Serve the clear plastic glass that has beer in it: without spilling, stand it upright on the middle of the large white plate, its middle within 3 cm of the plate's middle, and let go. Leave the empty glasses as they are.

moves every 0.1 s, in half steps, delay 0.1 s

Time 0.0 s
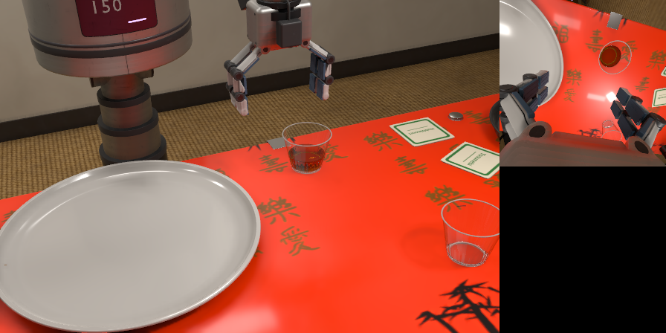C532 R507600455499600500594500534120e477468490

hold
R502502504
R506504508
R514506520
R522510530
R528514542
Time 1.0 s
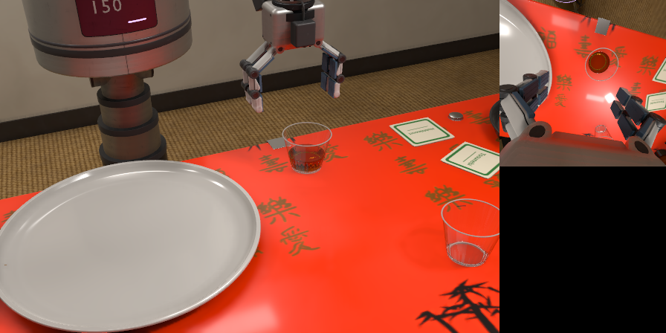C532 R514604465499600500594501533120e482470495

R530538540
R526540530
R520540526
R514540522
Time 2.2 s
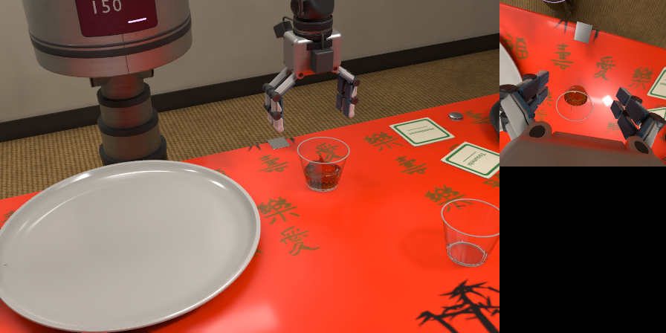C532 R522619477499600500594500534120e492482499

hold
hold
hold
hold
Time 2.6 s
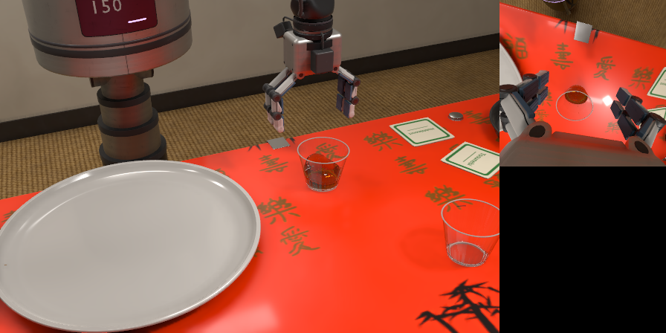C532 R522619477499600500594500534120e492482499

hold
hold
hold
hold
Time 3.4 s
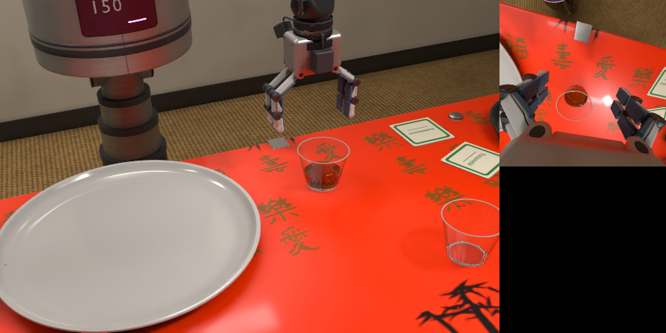C532 R522619477499600500594500534120e492482499

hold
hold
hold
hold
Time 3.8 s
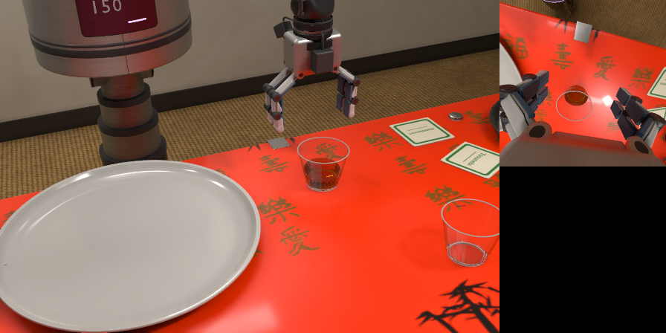C532 R522619477499600500594500534120e492482499

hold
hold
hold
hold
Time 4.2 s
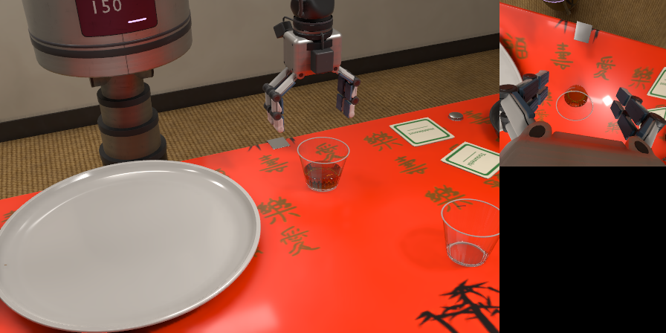C532 R522619477499600500594500534120e492482499

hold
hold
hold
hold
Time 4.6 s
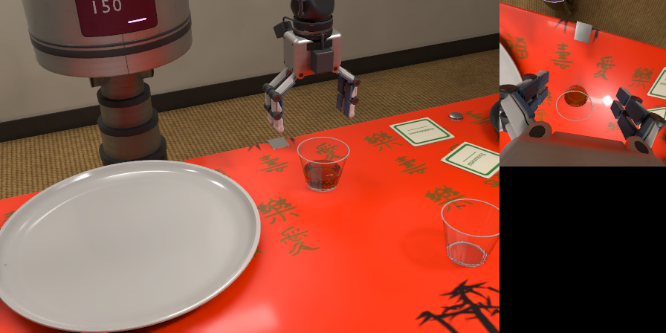C532 R522619477499600500594500534120e492482499

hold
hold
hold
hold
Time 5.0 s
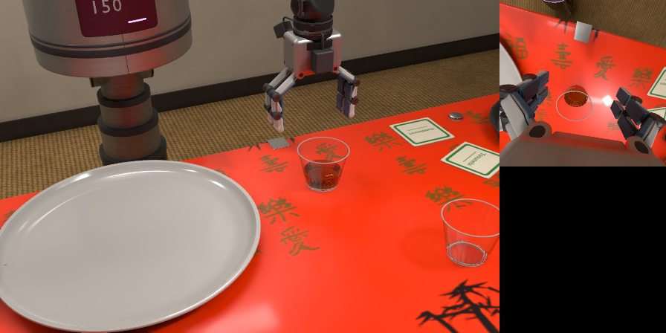C532 R522619477499600500594500534120e492482499

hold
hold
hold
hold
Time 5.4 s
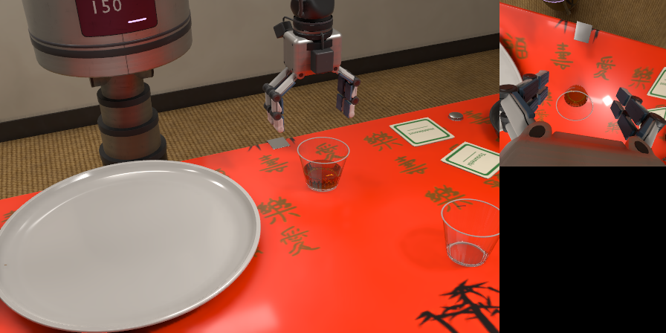C532 R522619477499600500594500534120e492482499

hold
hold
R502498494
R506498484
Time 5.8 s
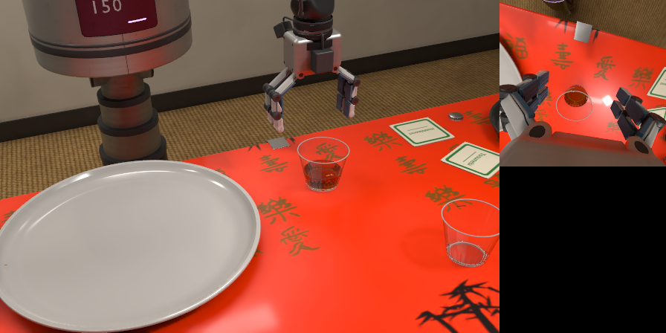C532 R522619477499600500594500534120e492482499

R512498472
R514502462
R518504458
R518508456
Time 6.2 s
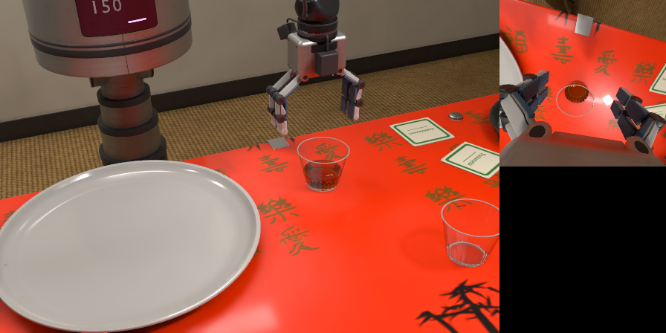C532 R524619471499600500594500534120e491485497

R518510460
R512514466500500500497
R508520476
R504526484500500500493
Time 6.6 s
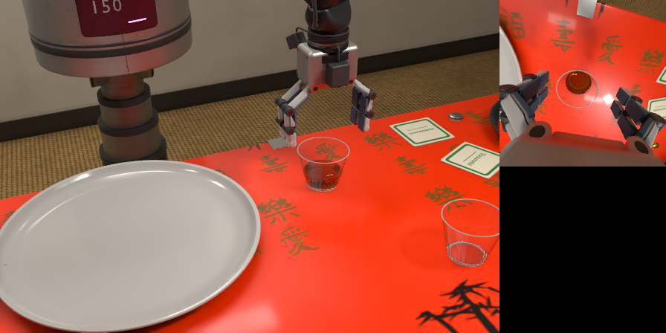C532 R527621465499600501594501534120e491489495

R504530490
R502530494498500500489
R502526496
R502524500500500498491
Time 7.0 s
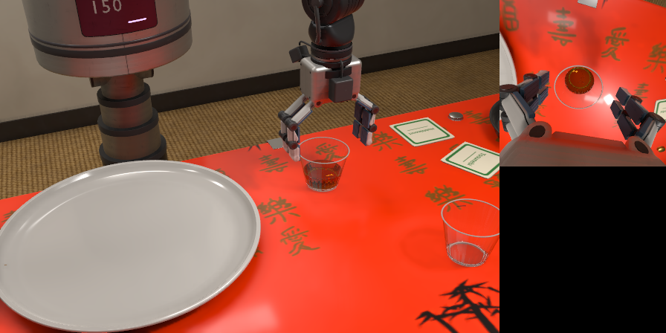C532 R527626462499600501594501534117e491495493

R502520498500500498500
R500516500
hold
hold
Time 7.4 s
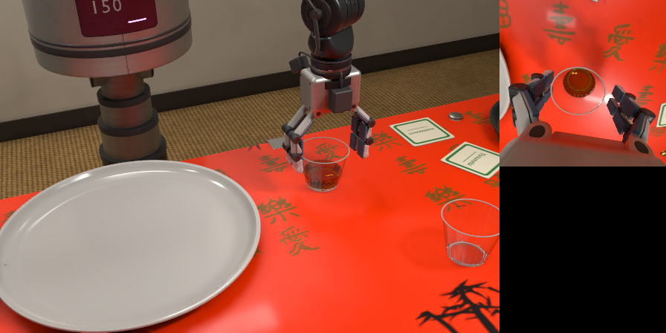C532 R527630462499600501594500534108e491499493

hold
R498498500500500500496
R496496498500500500493
R494494498
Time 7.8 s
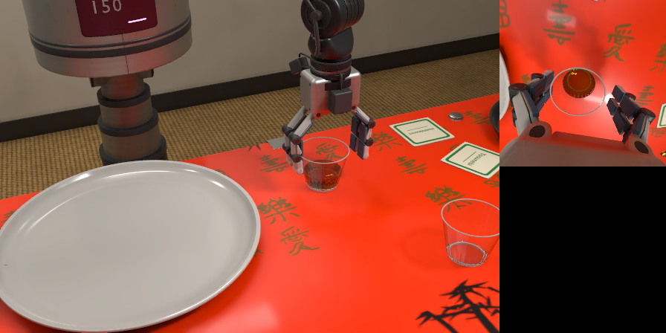C532 R527630462500600501594500534107e491499493

R494494498500500500496
R494494498
R494496498
hold
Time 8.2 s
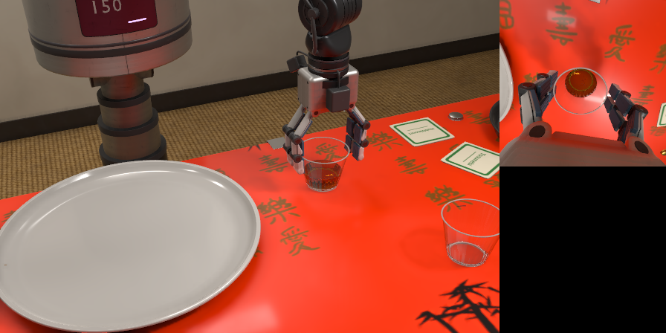C532 R526629462500600500594500534098e491498493

hold
hold
R500500500500500500496
hold
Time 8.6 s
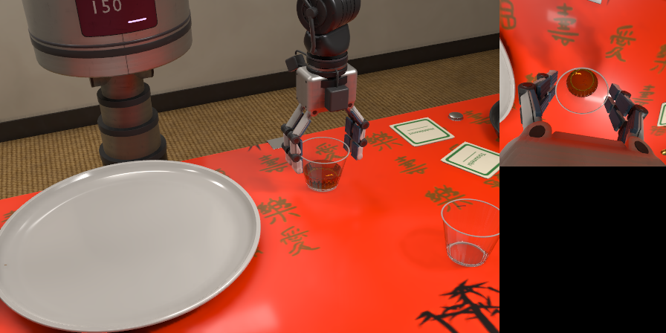C532 R526629462500600501594500534098e490497492

hold
hold
R500500500500500500496
hold
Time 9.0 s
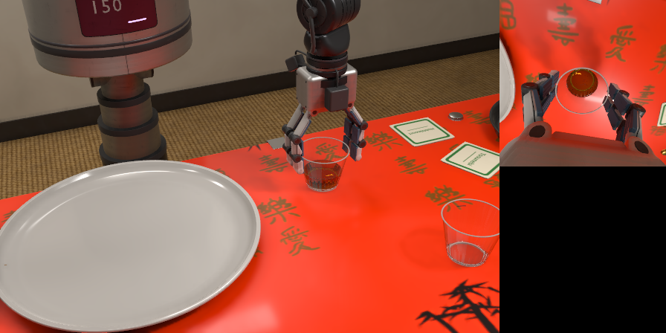C532 R526629462500600501594500534093e490497492

R500500500500500500496
hold
hold
hold
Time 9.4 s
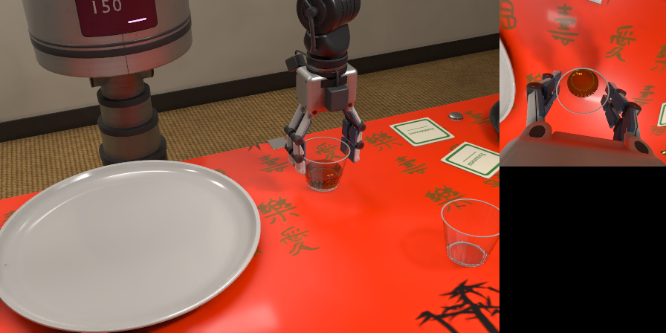C532 R526629462500600500594500534086e490497492

hold
hold
hold
hold
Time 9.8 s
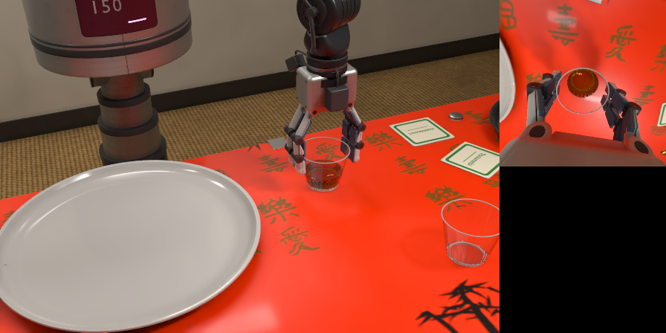C532 R526629462500600500594500534086e490497492

R500500500500500500497
hold
hold
hold
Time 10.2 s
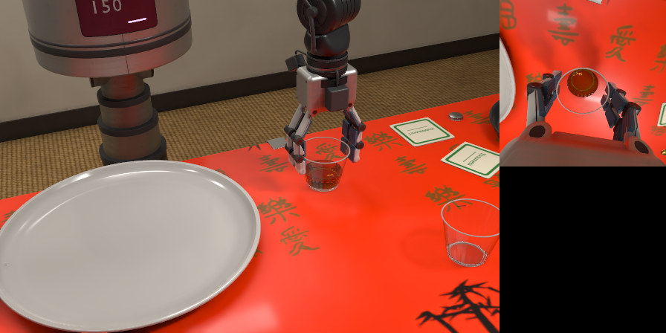C532 R526629462500600500594500534085e490497492

hold
hold
hold
hold
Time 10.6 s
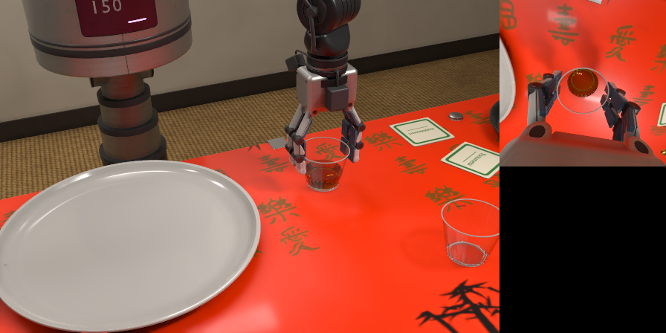C532 R526629462500600500594500534084e490497492

hold
hold
R500498500
R500492498
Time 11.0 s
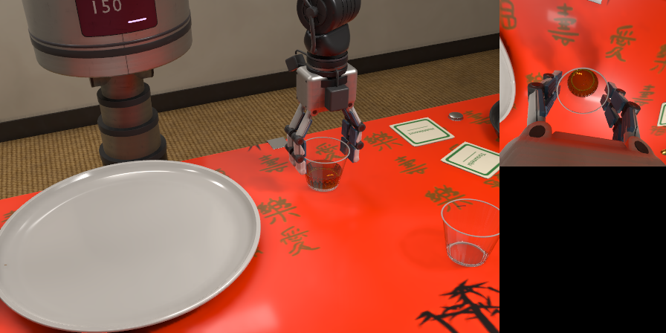C532 R526629462500600500594500534084e490497492

R500484498
R500478498
R500472500
R500470500
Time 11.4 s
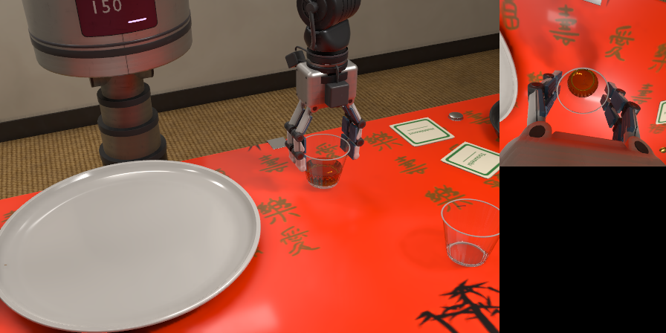C532 R526626462500600500594500534084e490495492

R498468500
R496470500
R492470498
R492470498
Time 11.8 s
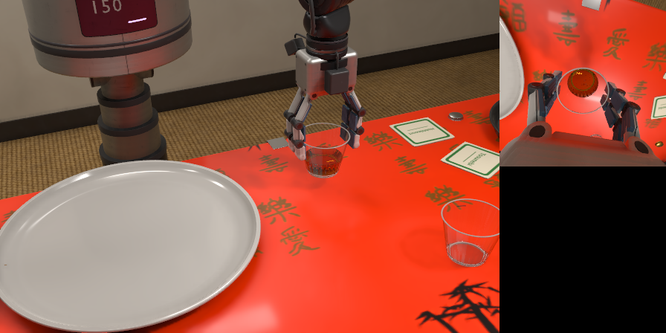C532 R525621462500600500594500534084e489490493

R492474498
R494478498
R494486498
R496492496
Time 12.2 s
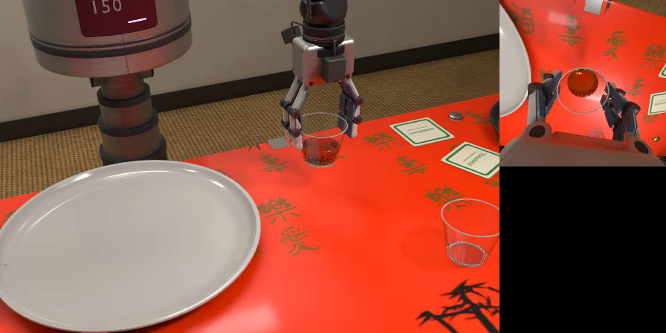C532 R524616461500600500594500534084e488484493

R498496498
hold
hold
R496498498
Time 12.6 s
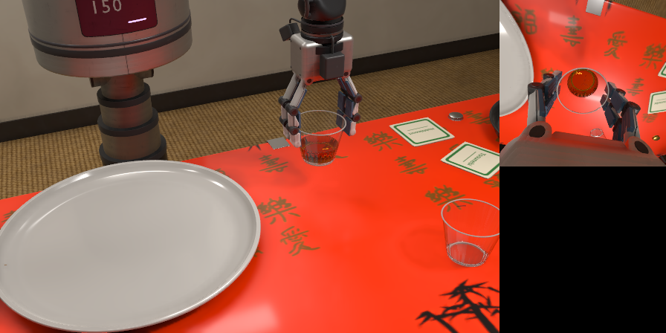C532 R524615461500600500594500534084e488484493

R490498496
R482498492
R474498488
R466498484
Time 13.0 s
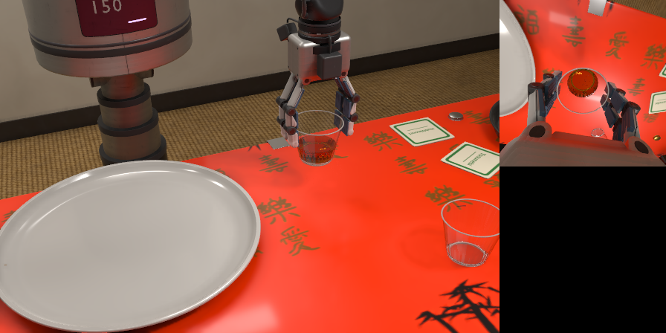C532 R522615460500600500594500534084e487483492

R458498478
R448498476
R442498469
R432496467
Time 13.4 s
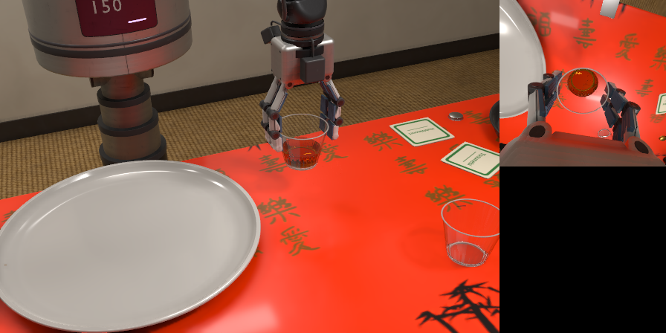C532 R515614456500600500594500534084e483482489

R426496465
R422494465
R418494465
R414496461
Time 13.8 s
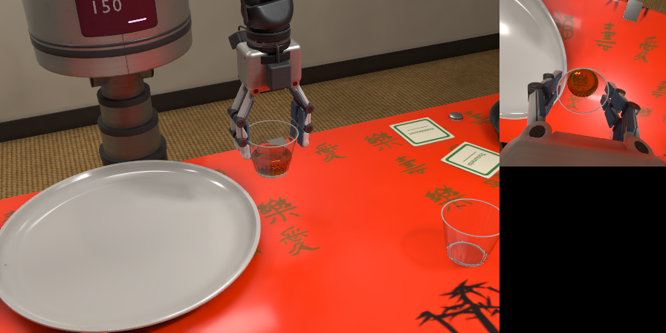C532 R500614449500600501594500534084e473478482

R412500459
R412502457
R412502459
R414502459
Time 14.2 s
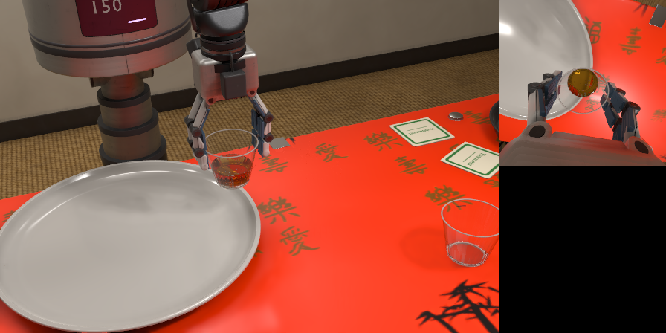C532 R485614443500600501594500534084e465477477

R418504459
R420508459
R422510463
R426512467
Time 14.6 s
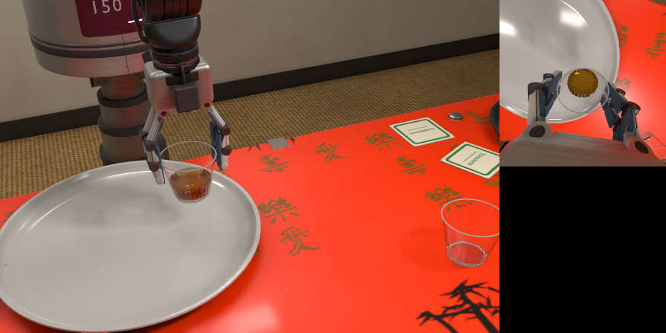C532 R470614435500600501594500534084e455478472

R432510471
R444510476
R452510480
R460514484
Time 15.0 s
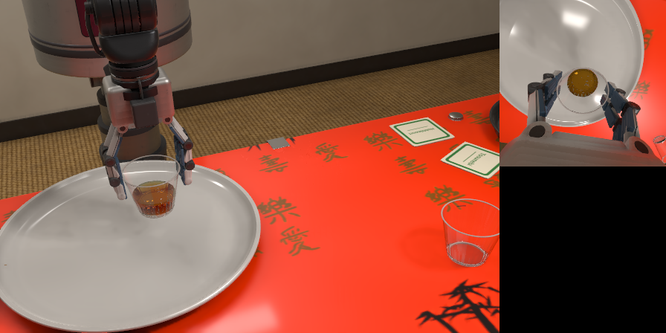C532 R457616429500600501594500534084e446480468

R466516484
R474516486
R480514490
R486512494
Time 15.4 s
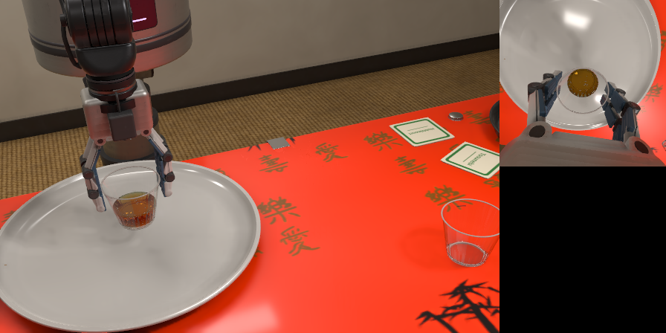C532 R450619426500600501594500534084e442484466

R490510496
R492510496
R494510498
R498508498
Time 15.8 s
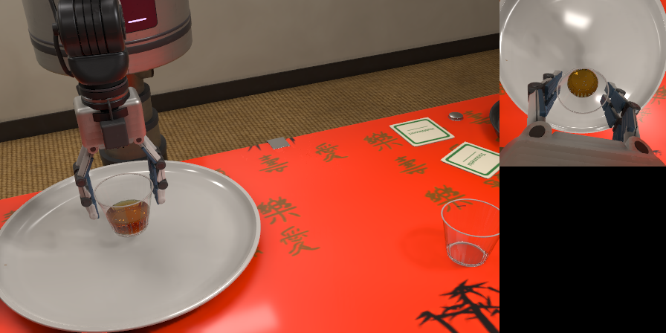C532 R448622425500600501594500534084e440486465

R500506498
hold
hold
hold
